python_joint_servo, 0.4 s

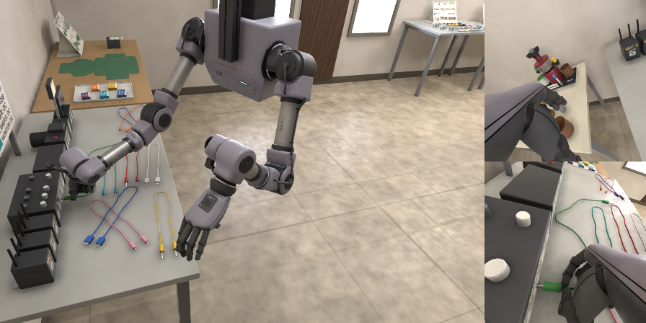R joints 38 -5 40 -26 -87 151, 587 -300 28, 38 2 -92, -70 -64 -31, 0, tips 14 38 107, 21 51 109, 5 44 63, -12 42 56, -28 39 52. L joints 19 13 118 13 -99 6, 518 323 261, 0 0 -100, -100 0 0, 96, tips 15 12 123, 26 -106 124, 5 -106 125, -16 -106 122, -40 -102 103. Torso joints 587. Base. Camera 900 760 897, -63 -53 -57, -67 74 6
right.servo_j([0.668, -0.091, 0.695, -0.446, -1.518, 2.635])
right.gripper.move(0.000)
right.move_thumb(0.014, 0.038, 0.107)
right.move_index(0.021, 0.051, 0.109)
right.move_middle(0.005, 0.044, 0.063)
right.move_ring(-0.012, 0.042, 0.056)
right.move_little(-0.028, 0.039, 0.052)
left.servo_j([0.329, 0.228, 2.056, 0.219, -1.728, 0.107])
left.gripper.move(0.096)
left.move_thumb(0.015, 0.012, 0.123)
left.move_index(0.026, -0.106, 0.124)
left.move_middle(0.005, -0.106, 0.125)
left.move_ring(-0.016, -0.106, 0.122)
left.move_little(-0.040, -0.102, 0.103)
torso.move(0.587)
base.move(0.000, 0.000, 0.000)

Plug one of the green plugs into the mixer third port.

right.servo_j([0.724, -0.079, 0.603, -0.440, -1.470, 2.644])
right.move_thumb(0.018, 0.055, 0.097)
right.move_index(0.020, 0.034, 0.096)
right.move_little(-0.027, 0.039, 0.052)
left.servo_j([0.339, 0.220, 2.047, 0.213, -1.727, 0.103])
left.move_index(0.026, -0.105, 0.124)
